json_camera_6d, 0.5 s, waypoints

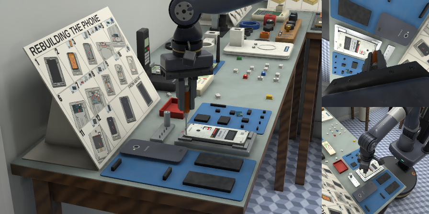R 58 -6 1131, 1 92 39, -95 13 -27, 13. Base. Camera 537, -2 -92 -39
{"arm": {"position": [0.058, -0.006, 1.131], "rotation": [0.301, 0.371, -0.879, -0.953, 0.125, -0.274], "gripper": 0.013}, "base": [0.000, 0.000, 0.000]}

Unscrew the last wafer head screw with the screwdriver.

{"arm": {"position": [0.057, -0.007, 1.130], "rotation": [0.895, 0.163, -0.416, -0.446, 0.358, -0.820], "gripper": 0.000}, "base": [0.000, 0.000, 0.000]}
